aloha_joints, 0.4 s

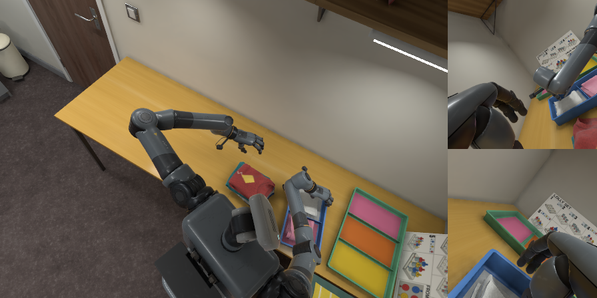R joints 47 10 -59 57 -4 -97 112, 660 -117 889, 16 -25 -95, 50 -81 30, 51, tips 17 13 124, 27 80 125, 6 80 125, -16 81 121. L joints -37 101 23 123 161 -23 -76, 471 263 1061, 30 -36 -88, -57 68 -47, 59, tips 17 -9 123, 27 -84 125, 6 -85 124, -16 -85 121. Torso joints 738. Base. Camera -123 -32 2115, 40 32 -86, 76 -65 11
[-0.645, 1.768, 0.396, 2.142, 2.810, -0.397, -1.324, 0.61, 0.017, -0.009, 0.123, 0.027, -0.084, 0.125, 0.006, -0.085, 0.124, -0.016, -0.085, 0.121, 0.815, 0.171, -1.034, 0.999, -0.078, -1.698, 1.951, 0.53, 0.017, 0.013, 0.124, 0.027, 0.080, 0.125, 0.006, 0.080, 0.125, -0.016, 0.081, 0.121, 0.738, 0.000, 0.000, 0.000]

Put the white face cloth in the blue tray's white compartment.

[-0.639, 1.769, 0.389, 2.142, 2.812, -0.395, -1.327, 0.62, 0.017, -0.009, 0.123, 0.027, -0.085, 0.125, 0.006, -0.085, 0.124, -0.016, -0.085, 0.121, 0.808, 0.255, -0.927, 1.131, 0.048, -1.710, 1.864, 0.60, 0.017, 0.009, 0.124, 0.027, 0.084, 0.125, 0.006, 0.084, 0.125, -0.016, 0.084, 0.121, 0.739, 0.000, 0.000, 0.000]
